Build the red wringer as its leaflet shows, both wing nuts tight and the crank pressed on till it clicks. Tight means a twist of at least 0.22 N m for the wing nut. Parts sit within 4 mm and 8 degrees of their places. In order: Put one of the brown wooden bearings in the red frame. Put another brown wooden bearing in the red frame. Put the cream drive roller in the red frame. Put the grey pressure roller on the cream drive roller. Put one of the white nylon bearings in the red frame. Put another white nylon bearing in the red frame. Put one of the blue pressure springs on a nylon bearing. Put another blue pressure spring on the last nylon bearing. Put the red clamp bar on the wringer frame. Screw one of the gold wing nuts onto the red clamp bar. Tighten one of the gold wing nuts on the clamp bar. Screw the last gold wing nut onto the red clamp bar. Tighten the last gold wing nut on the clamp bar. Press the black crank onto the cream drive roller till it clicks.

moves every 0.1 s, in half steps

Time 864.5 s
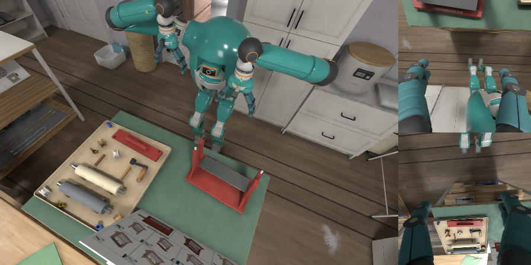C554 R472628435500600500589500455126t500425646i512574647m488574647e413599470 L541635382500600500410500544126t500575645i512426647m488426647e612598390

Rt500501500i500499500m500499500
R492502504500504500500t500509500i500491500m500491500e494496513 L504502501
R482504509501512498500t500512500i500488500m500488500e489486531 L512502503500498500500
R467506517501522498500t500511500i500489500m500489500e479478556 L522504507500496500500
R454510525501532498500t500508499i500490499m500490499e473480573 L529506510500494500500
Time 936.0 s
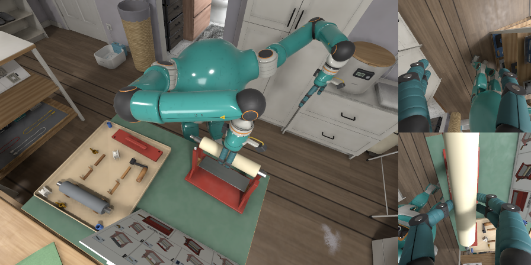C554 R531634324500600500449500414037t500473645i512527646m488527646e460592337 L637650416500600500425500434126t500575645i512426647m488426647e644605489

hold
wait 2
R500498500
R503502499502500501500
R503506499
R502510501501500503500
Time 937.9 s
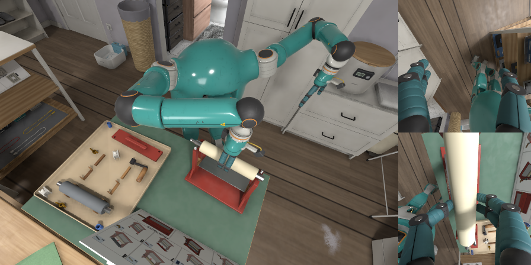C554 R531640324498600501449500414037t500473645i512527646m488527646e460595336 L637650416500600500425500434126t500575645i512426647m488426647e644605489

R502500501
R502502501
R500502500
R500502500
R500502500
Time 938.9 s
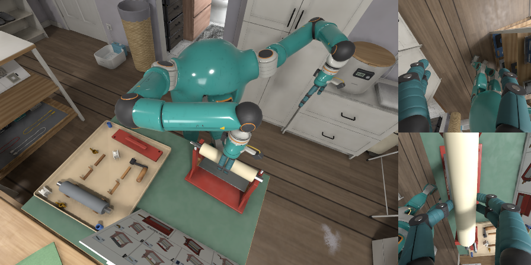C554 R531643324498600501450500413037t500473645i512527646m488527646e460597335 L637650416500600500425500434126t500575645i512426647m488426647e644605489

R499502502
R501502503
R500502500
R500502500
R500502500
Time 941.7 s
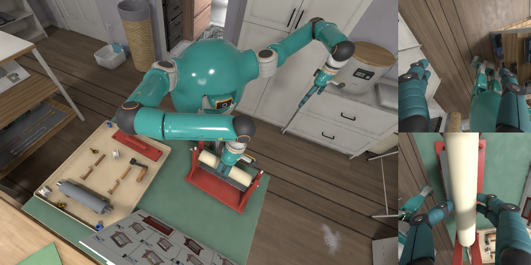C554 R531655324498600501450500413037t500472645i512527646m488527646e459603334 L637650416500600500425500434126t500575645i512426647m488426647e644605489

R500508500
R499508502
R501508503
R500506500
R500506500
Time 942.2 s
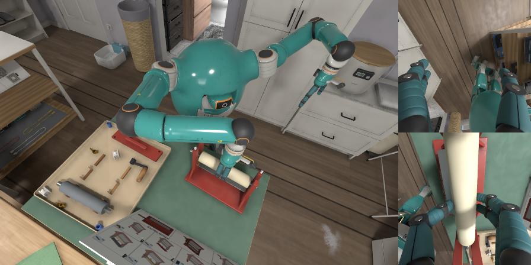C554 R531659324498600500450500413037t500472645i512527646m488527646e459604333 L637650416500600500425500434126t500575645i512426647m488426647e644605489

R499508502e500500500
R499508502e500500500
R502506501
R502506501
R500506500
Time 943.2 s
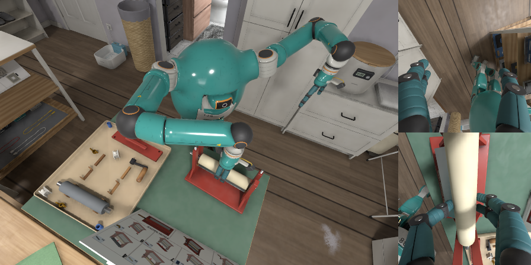C554 R531663324498600501450500413037t500473645i512527646m488527646e458606333 L637650416500600500425500434126t500575645i512426647m488426647e644605489

hold
R502498501
R502502501
R500502500
R500502500
R500502500
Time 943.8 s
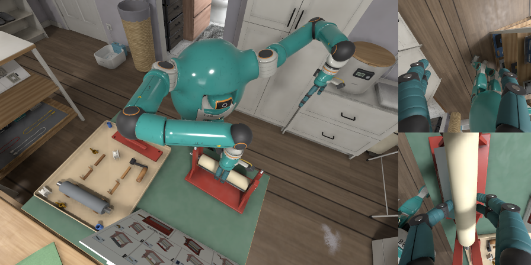C554 R531664324498600501450500413037t500473645i512527646m488527646e458606333 L637650416500600500425500434126t500575645i512426647m488426647e644605489

R500504500
R500504500
R500502500
R500500500
R500502500
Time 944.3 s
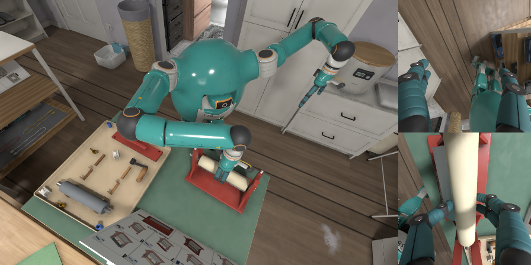C554 R531666324498600501450500413037t500473645i512527646m488527646e458607332 L637650416500600500425500434126t500575645i512426647m488426647e644605489

R500502500
R500502500
R500502500
R500504500
R500502500
R500496500
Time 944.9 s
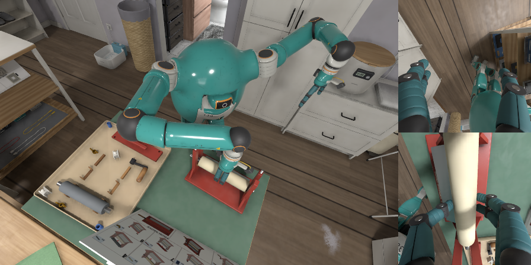C554 R531667324498600501450500413037t500472645i512527646m488527646e458608332 L637650416500600500425500434126t500575645i512426647m488426647e644605489

hold
hold
hold
hold
hold
R499498502
R499500502
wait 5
R500496500
hold
hold
hold
R500500500t500518495i500485496m500485496
Rt500503500i500497500m500497500
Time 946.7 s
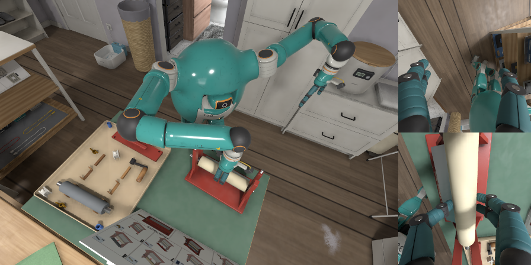C554 R531667324498600500450500413038t500472645i512527646m488527646e458608332 L637650416500600500425500434126t500575645i512426647m488426647e644605489

Rt500499500i500501500m500501500
Rt500498500i500503500m500503500
Rt500497500i500503500m500503500
Rt500495500i500506500m500506500
Rt500494500
hold
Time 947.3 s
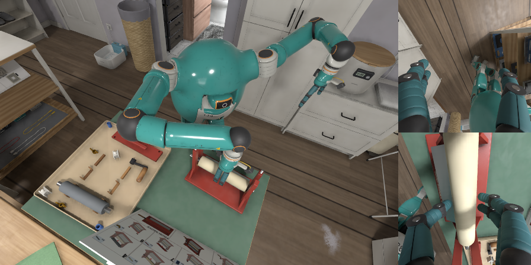C554 R531667324498600501450500413050t500466646i512533647m488533647e458608332 L637650416500600500425500434126t500575645i512426647m488426647e644605489

Ri500502500m500502500
hold
Rm500501500
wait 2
R500468500
R500434500500502500500
R502420501
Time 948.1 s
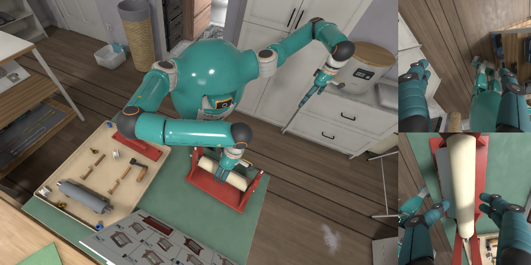C554 R531660324498600500450500414055t500463646i512535646m488535647e459605333 L637650416500600500425500434126t500575645i512426647m488426647e644605489

R502426501500500500500
R500454500
hold
hold
hold
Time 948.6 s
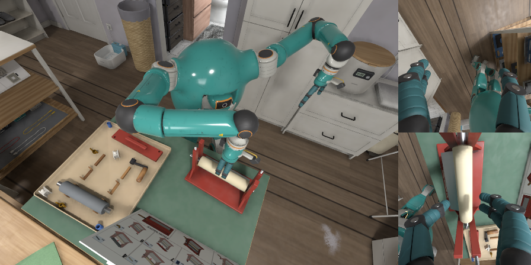C554 R531650324498600501450500414055t500463646i512535646m488535647e459601334 L637650416500600500425500434126t500575645i512426647m488426647e644605489

hold
R498482499
R494460498
R485440497
R476432496e487468513
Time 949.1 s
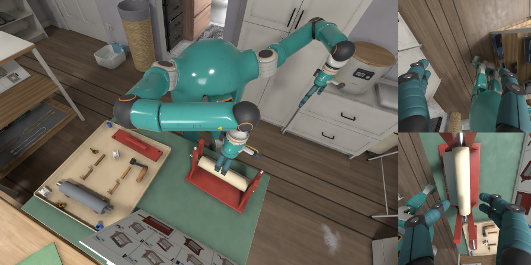C554 R529641324499600501450500414055t500463646i512535646m488535647e459598335 L638650416500600500425500434126t500575645i512426647m488426647e644605489

R463434497e474470517
R451446501e462476518
R437466501e447488518
R426474503
R417484505
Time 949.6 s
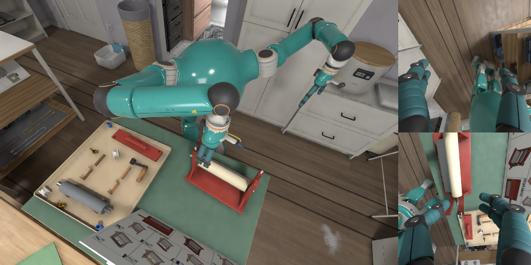C554 R513629324499600500450500414055t500463646i512535646m488535647e446592340 L638650416500600500425500434126t500575645i512426647m488426647e644605489

R416492504
R415498501
R416506499500498500500
R417514495
R417520490500496500500
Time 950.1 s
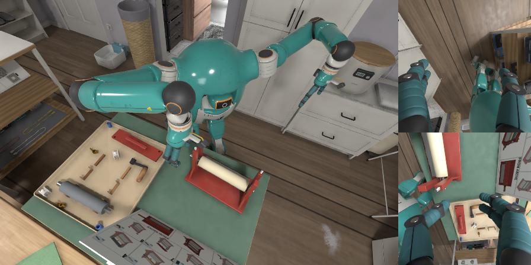C554 R489631323499600500451500413055t500463646i512535646m488535647e426596348 L637650416500600500425500434126t500575645i512426647m488426647e644605489

R417524487
R417526487500496500500
R420528487
R420528487500496500500
R420528487
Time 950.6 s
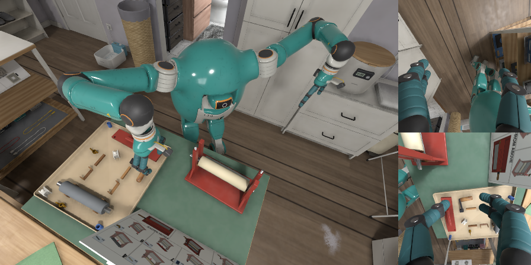C554 R467638319500600500454500411055t500463646i512535646m488535647e410601360 L637650416500600500425500434126t500575645i512426647m488426647e644605489

R420528487500496500500
R418528489500496500500
R417526487500496500500
R420526487
R420528487500496500500
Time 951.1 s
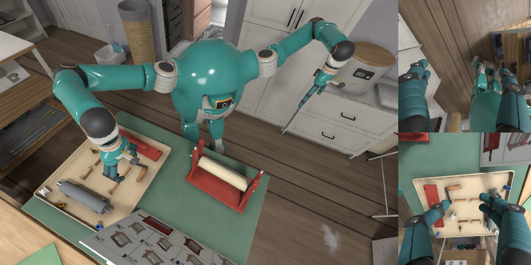C554 R444646316500600500457500410055t500463646i512535646m488535647e401603373 L637650416500600500425500434126t500575645i512426647m488426647e644605489

R419532484
R422534484499498502500
R425536483
R425538483
R427542483
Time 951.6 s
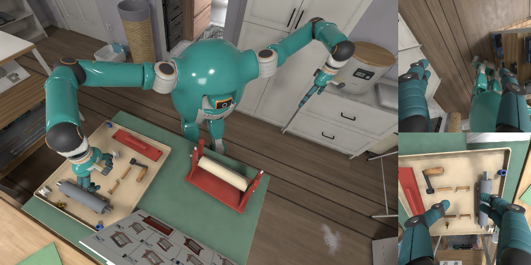C554 R423656311500600500459500409055t500463646i512535646m488535647e397603381 L637650416500600500425500434126t500575645i512426647m488426647e644605489

R429544484
R427544483
R429544481
R435542483
R443538484
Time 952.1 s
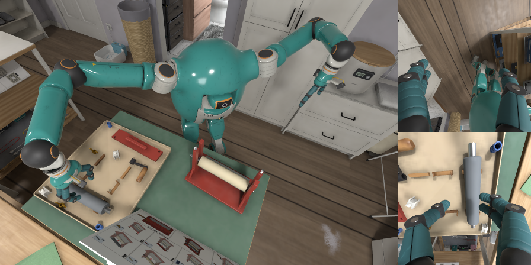C554 R404668306500600500458500409055t500463646i512535646m488535647e396604381 L637650416500600500425500434126t500575645i512426647m488426647e644605489

R457528488
R470520492
R483510496
hold
R500500500500498500500
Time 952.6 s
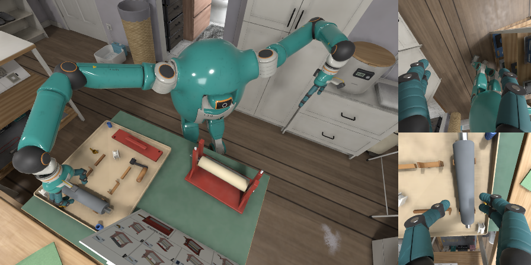C554 R398671305500600500459500409055t500463646i512535646m488535647e397605379 L637650416500600500425500434126t500575645i512426647m488426647e644605489

hold
hold
hold
R501504498
R501510498
R501512498
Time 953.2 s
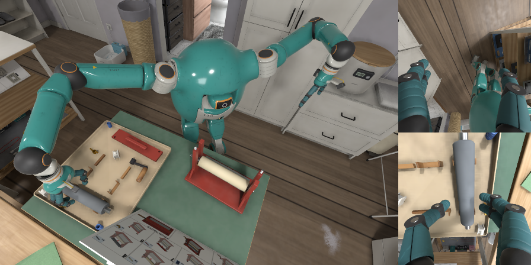C554 R398673304500600500459500409055t500463646i512535646m488535647e397606379 L637650416500600500425500434126t500575645i512426647m488426647e644605489

R501510498
R499510497
R498510499
R500512500
R501512498
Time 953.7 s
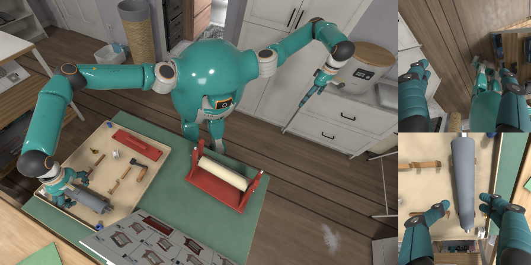C554 R398676304500600500459500409055t500463646i512535646m488535647e397606378 L637650416500600500425500434126t500575645i512426647m488426647e644605489

R501512498
R501510498
R501510498
R500512500
R500512500
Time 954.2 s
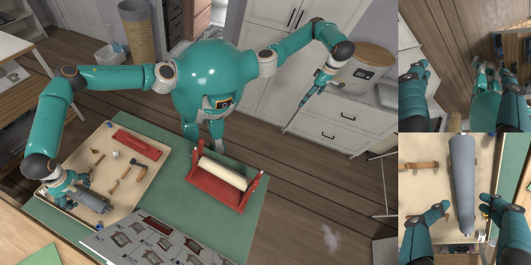C554 R398679304500600500459500409055t500463646i512535646m488535647e397607377 L637650416500600500425500434126t500575645i512426647m488426647e644605489

R500512500
R500512500
R500512500
R500510500
R500510500
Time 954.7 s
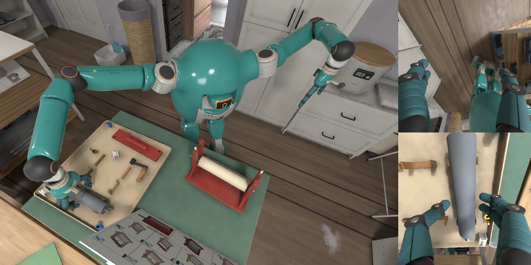C554 R398682304500600500459500409055t500463646i512535646m488535647e397607377 L637650416500600500425500434126t500575645i512426647m488426647e644605489

R500510500
R500512500
R500512500
R500512500
R500510500
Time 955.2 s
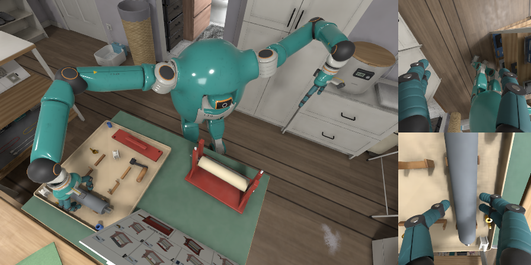C554 R399685304500600500459500409055t500463646i512535646m488535647e397608376 L637650416500600500425500434126t500575645i512426647m488426647e644605489

R500508500
R500506500
hold
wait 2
Rt500508500i500493500m500493500
Rt500512500i500488500m500488500
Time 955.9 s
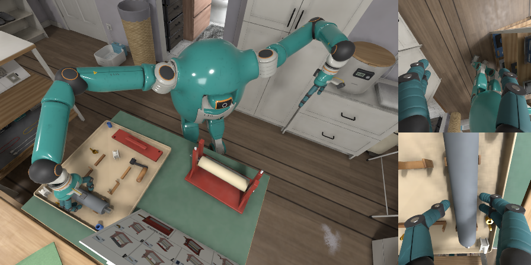C554 R399686304500600500459500409052t500465646i512534647m488534647e397608376 L637650416500600500425500434126t500575645i512426647m488426647e644605489

Rt500503500i500498500m500498500
Rt500510497i500492498m500492498
Rt500520493i500484496m500484496
Rt500529488i500477493m500477493
Rt500527489
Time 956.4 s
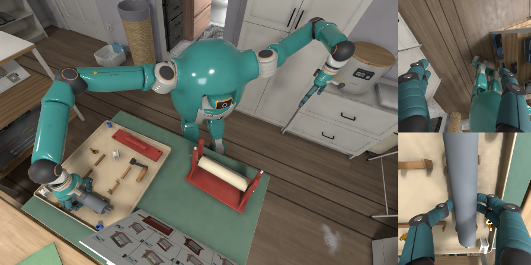C554 R398686304500600500459500409038t500473645i512528646m488528646e397608376 L637650416500600500425500434126t500575645i512426647m488426647e644605489

Rt500528489i500476493m500476493
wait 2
R500482500i500476492m500476492
R502464501
R507442504
R511430512
